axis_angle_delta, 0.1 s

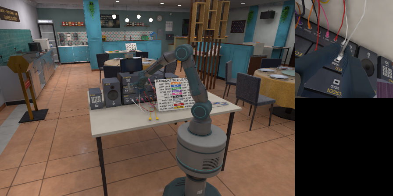R 497 382 977, 64 8 -77, -26 96 -12, 10. Base. Camera -1010 593 1511, 92 -18 -36, -19 -98 -1

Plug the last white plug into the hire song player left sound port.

position: 2.1 -0.4 -0.2; rotation: 0.66 0.13 -0.74 6.8; gripper: 0.0
base: 0.0 0.0 0.0
